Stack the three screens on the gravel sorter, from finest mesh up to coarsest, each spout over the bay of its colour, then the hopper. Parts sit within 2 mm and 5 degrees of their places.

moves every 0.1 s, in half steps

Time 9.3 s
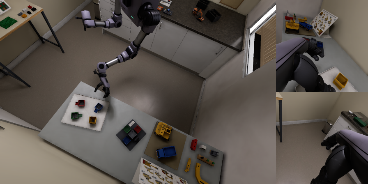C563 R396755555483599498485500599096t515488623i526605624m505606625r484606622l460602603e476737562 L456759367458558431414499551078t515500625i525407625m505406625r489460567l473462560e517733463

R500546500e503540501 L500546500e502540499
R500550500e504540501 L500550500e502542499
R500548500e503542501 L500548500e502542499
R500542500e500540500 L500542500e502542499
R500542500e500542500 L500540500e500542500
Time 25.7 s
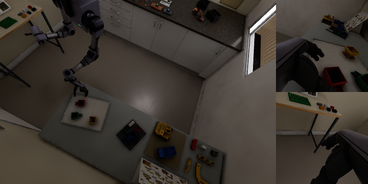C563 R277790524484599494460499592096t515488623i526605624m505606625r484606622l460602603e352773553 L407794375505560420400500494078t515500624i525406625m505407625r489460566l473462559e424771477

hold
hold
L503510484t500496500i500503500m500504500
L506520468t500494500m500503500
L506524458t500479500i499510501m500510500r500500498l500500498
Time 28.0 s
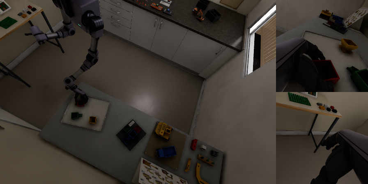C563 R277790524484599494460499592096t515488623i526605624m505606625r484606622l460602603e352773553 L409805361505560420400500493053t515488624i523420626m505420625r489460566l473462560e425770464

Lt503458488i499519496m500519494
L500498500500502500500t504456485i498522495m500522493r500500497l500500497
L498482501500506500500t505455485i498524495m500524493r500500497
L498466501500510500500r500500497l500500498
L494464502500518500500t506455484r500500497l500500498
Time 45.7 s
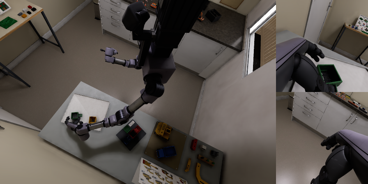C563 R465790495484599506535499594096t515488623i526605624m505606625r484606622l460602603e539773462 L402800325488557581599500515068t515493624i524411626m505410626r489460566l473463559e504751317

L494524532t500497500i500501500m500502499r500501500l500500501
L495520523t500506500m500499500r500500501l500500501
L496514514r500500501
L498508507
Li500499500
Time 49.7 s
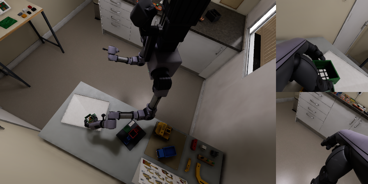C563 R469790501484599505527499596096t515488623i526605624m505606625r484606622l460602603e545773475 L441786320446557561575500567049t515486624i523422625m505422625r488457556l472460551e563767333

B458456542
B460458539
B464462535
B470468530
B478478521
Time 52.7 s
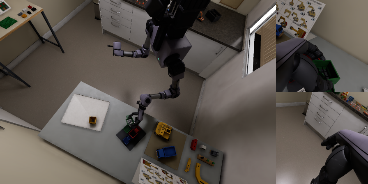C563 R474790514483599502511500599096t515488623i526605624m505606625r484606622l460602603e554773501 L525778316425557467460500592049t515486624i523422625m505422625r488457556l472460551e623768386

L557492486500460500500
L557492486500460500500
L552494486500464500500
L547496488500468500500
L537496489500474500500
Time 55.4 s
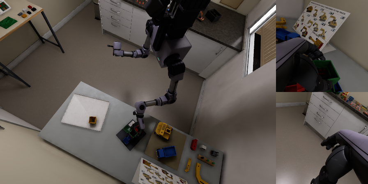C563 R474790514483599502511499599096t515488623i526605624m505606625r484606622l460602603e554773501 L531781293445561443431505572049t515486624i523422625m505422625r488457556l472460551e612768371

L498504501500500506500
L504506499500500511500
L506506500501500508500
L504506501
L502504499
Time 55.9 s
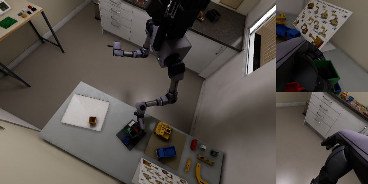C563 R474790514483599502511500599096t515488623i526605624m505606625r484606622l460602603e554773501 L531783293442558443430501572049t515486624i523422625m505422625r488457556l472460551e614768371

L502506499
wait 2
L500500500500500500500t503464491i499518497m500518495
Lt501487499i500506500m500506499
Lt500501500i500499500m500500501
L500498500m500499500
Li500499500
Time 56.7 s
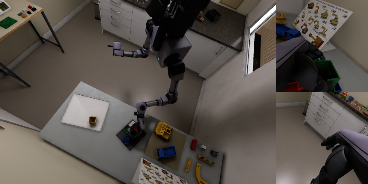C563 R474790514483599502511499599096t515488623i526605624m505606625r484606622l460602603e554773501 L531783293442558443430501572054t515489625i523420626m505420626r488457556l472460551e615768371

Lt500499500i500499500m500499499
Lt500502500i500497500m500497500
Lt500506500i501493500m500493500r500501503l500501502
Lt500508500i501492500m500491500r500501505l501502505
Lt500507500i501491500m500490500r500501505l501502506
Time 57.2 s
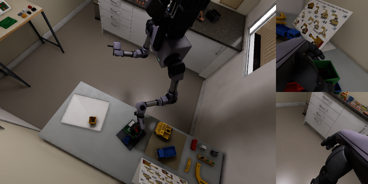C563 R474790514483599502511499599096t515488623i526605624m505606625r484606622l460602603e554773501 L531783293442558443430501572063t515493625i524414626m505415626r488458557l472461552e615768371

L501498502t500506500i501491500m500491500r500501505l500501505
L504478511500502500500i501495500m500495500r500501505l500500503
L505458520500504500500i500499500m500499500r500501504l500500502
L490444525500508500500i500502500m500501500
L465440527500514500500
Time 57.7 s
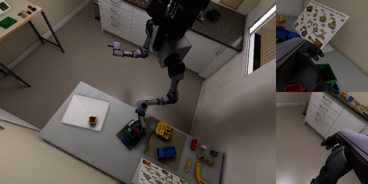C563 R474790514483599502511500599096t515488623i526605624m505606625r484606622l460602603e554773501 L531775297440558445433501574079t515500625i525406626m505406626r489460565l473462559e615768371

L436448529500520500500r500500501
L416460527500524500500
L404470527501526502500
L399480527501528502500
L398490529498530501500
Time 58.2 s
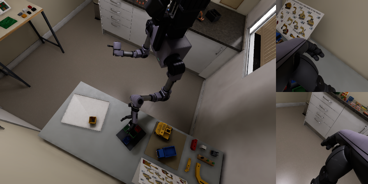C563 R474790514483599502511499599096t515488623i526605624m505606625r484606622l460602603e554773501 L508765305429558460451500587079t515500625i525407626m505406626r489460566l473462559e596772378

L396496530498530501500
L397502528501528502500
L397506528501530502500
L401516526500530500500
L403528526500528500500
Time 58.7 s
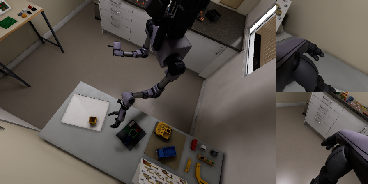C563 R474790514483599502511499599096t515488623i526605624m505606625r484606622l460602603e554773501 L480766314421558480476501597079t515500625i525407626m505406626r489460566l473462559e577771385

L411544525501524502500
L421562522503522501500
L433578519502520499500
L444584515500518500500
L457580511500514500500
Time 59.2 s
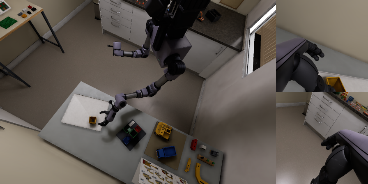C563 R474790514483599502511499599096t515488623i526605624m505606625r484606622l460602603e554773501 L459782320418558496496501600079t515500625i525407626m505406626r489460566l473462559e567768386

L471568508501508502500
L486542503501504502500
hold
hold
hold
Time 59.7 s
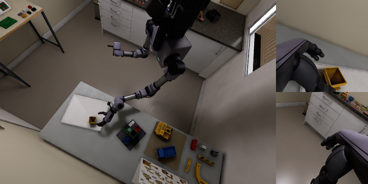C563 R474790514483599502511499599096t515488623i526605624m505606625r484606622l460602603e554773501 L455791321418557500500500600079t515500625i525407626m505406626r489460566l473462559e566767385

hold
hold
L485510499t500497500i500502500m500503500
L468520499t500496500i500503500m500505500
L457524498499500498500t500496500i500503500
L456526496t500490500i500504500m500505499r500500499
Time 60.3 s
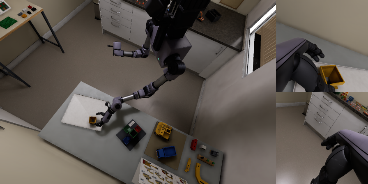C563 R474790514483599502511499599096t515488623i526605624m505606625r484606622l460602603e554773501 L449795321418557499500500600072t515497625i524410626m505410626r489460566l473462559e560765384

L463526498t500499500i500500499m500501500r500501500
L470524500t500496500i500501500m500502500
L478520499t500504500i500499500m500498500
L485516499
Lr500499500
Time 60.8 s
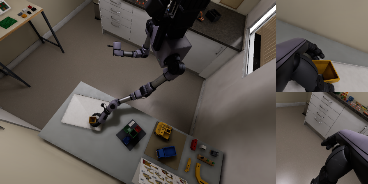C563 R474790514483599502511499599096t515488623i526605624m505606625r484606622l460602603e554773501 L442801321418558499500500600069t515495625i524411626m505411625r489461566l473462559e553760380

hold
L500500500
hold
Lt500499500i500501500m500502500
L500502500t500496500i500505500m500505500
Lm500505500
Lt500496500i500505500m500505500
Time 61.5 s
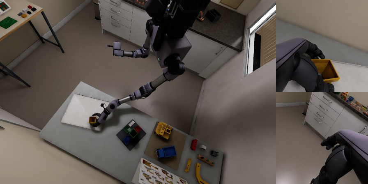C563 R474790514483599502511499599096t515488623i526605624m505606625r484606622l460602603e554773501 L442801321418558499500500600063t515493625i524415625m505415625r489460566l473462559e552760380

Lt500496500i500505500m500505500
Li500505500m500505500
Lt500496500i500505500m500505500
Lt500501500i500500499m500505500
Li500499500m500505500
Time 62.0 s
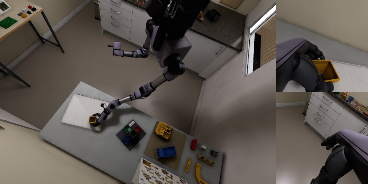C563 R474790514483599502511499599096t515488623i526605624m505606625r484606622l460602603e554773501 L442801321418558499500500600055t515491625i524419625m505422625r489460566l473462559e552760380

Lt501484498i499508499m500506498r500500499l500500499
Lt502465493i499517498m500513496r500500497l500500498
L502498499500498500500t503453486i498522496m500519494l500500497
L511482502500496500500m500520493r500500497
L526464508500494500500t505454485i498525494m500523492r500500497l500500498
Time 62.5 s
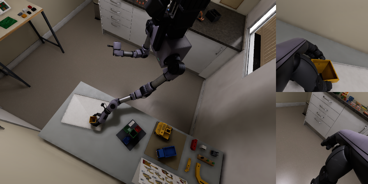C563 R474790514483599502511500599096t515488623i526605624m505606625r484606622l460602603e554773501 L443800321418558498498500600050t513487624i523421625m505422625r489460563l473462556e553761381

L546456516500488500500l500500498
L567458521500482500500t507455485r500500497l500500498
L582462522500480500500
L592466521500478500500r500499497l500499498
L595468517500476500500
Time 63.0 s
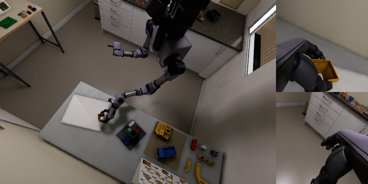C563 R474790514483599502511500599096t515488623i526605624m505606625r484606622l460602603e554773501 L464788325420558484481500598050t514487624i523421625m505423625r488459558l473462553e568768393

L596470513500474500500
L594470507500476500500r500499498l500499498
L594470503498476501500
L595470498498476501500
L595470494500476500500
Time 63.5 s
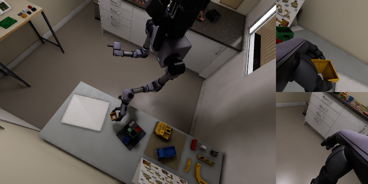C563 R474790514483599502511500599096t515488623i526605624m505606625r484606622l460602603e554773501 L490780326425558467460500592050t514487624i523421625m505423625r488458556l472461551e583772402

L593472488500478500500
L596472483498478501500
L596474479498480501500
L591474476500480500500
L590472473500478500500t507454485m500523493r500499500l500499500
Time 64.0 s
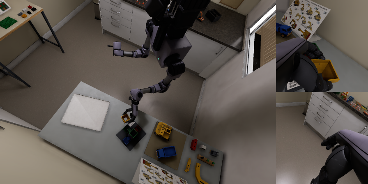C563 R474790514483599502511500599096t515488623i526605624m505606625r484606622l460602603e554773501 L515773320432558454444500583050t514487624i523421625m505423625r488458556l472460551e598773401

L591472470499478498500
L591476470499480498500
L587476470500482500500
L577478473498484501500
L558484478497486499500
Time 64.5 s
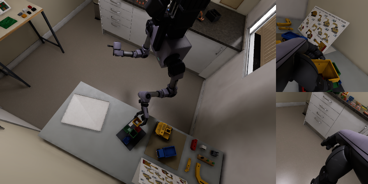C563 R474790514483599502511500599096t515488623i526605624m505606625r484606622l460602603e554773501 L538766312441557444431500573050t516487625i523421625m505423625r488457556l472460551e617770388

L533490486
L509496495500496500500
hold
hold
L488504472499500498500
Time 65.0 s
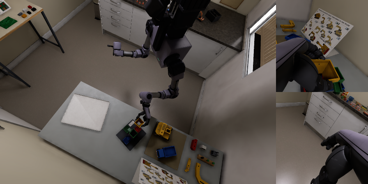C563 R474790514483599502511499599096t515488623i526605624m505606625r484606622l460602603e554773501 L540766311442558442429500571050t516487625i523421625m505423625r488457556l472460551e620769385

L475508447
L469506437497502499500
L471508442497502497500
L474512450499500496500
L477512457501500496500
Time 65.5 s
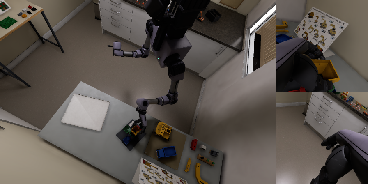C563 R474790514483599502511500599096t515488623i526605624m505606625r484606622l460602603e554773501 L533769295443558442430503571050t516487625i523421625m505423625r488457556l472460551e615767369

L482512472501500496500
L490510484
L496512495499500498500
L497510499
L494508500
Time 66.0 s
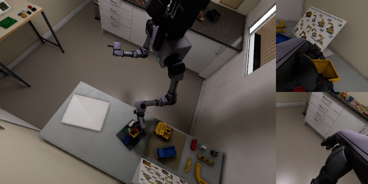C563 R474790514483599502511499599096t515488623i526605624m505606625r484606622l460602603e554773501 L530771292445559441430505571050t516487625i523421625m505423625r488457556l472460551e612767367

L492504501501500502500
L498504501501500508500
L504504501500500513500
L506504500
L506506500
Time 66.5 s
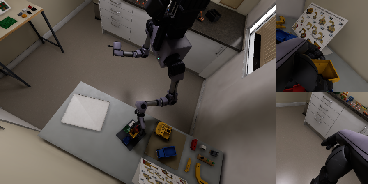C563 R474790514483599502511500599096t515488623i526605624m505606625r484606622l460602603e554773501 L530772292441556442430501571050t516487625i523421625m505423625r488457556l472460551e613767367

L504506501501500502500
L503506501
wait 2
L500502500t501475495i499513498m500511497
L500500500t499500500i500501500m500501500
Lt500501500i500499500m500499500
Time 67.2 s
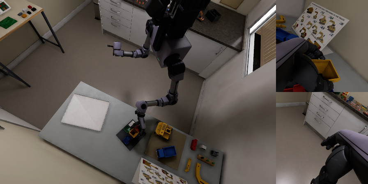C563 R474790514483599502511500599096t515488623i526605624m505606625r484606622l460602603e554773501 L531773292441555442430500571051t516488624i523421625m505423625r488457556l472460551e614767367

hold
Lt500499500i500499500m500499500
Lt500499500i500499500m500499500
Lt500503500i500495500m500495500
Lt500506499i501492500m500492500r500502504l500501504
Lt499507499i501490500m500490500r500501505l501503505
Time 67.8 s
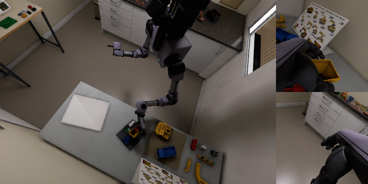C563 R474790514483599502511499599096t515488623i526605624m505606625r484606622l460602603e554773501 L531773292441556442430500571065t516494624i524413625m505415625r488458558l472461553e614767367

Lt499507500i501490500m500490500r500501505l501502506
L504492505t499500500i500497500m500497500r500501505l500501504
L513474512t500501500i500497500m500497500r500501505l500500503
L523456524t500504500i501494500m500495500r500501504l500500502
L533446533t500509501i501494501m500491500
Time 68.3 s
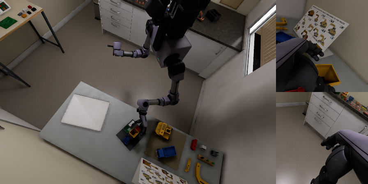C563 R474790514483599502511500599096t515488623i526605624m505606625r484606622l460602603e554773501 L534766296441556442430500571082t515501624i525402625m505406625r489460566l473462559e617766367

L542442540t500510500i501492499m500489500
L546444545t500509499i501494499m500490500
L545450544
L540458541t500504499
L529472528
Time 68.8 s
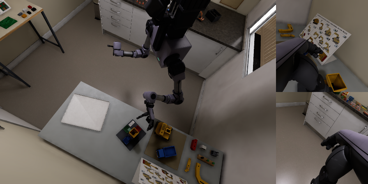C563 R474790514483599502511500599096t515488623i526605624m505606625r484606622l460602603e554773501 L546753307440556442430500571096t515512623i526394624m505394626r489460566l473462559e627763368

L513488512
hold
hold
hold
hold
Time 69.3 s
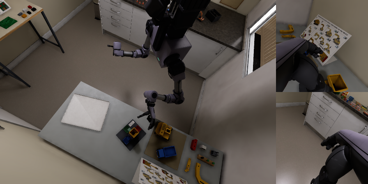C563 R474790514483599502511499599096t515488623i526605624m505606625r484606622l460602603e554773501 L547752308441556442430500571096t515513623i526394624m505394626r489460566l473462559e628762368

hold
hold
hold
hold
hold
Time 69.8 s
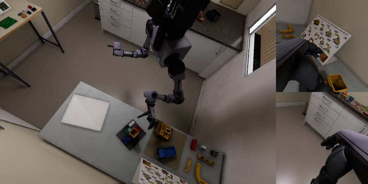C563 R474790514483599502511499599096t515488623i526605624m505606625r484606622l460602603e554773501 L547752308441556442430500571096t515513623i526394624m505394626r489460566l473462559e628762368

done
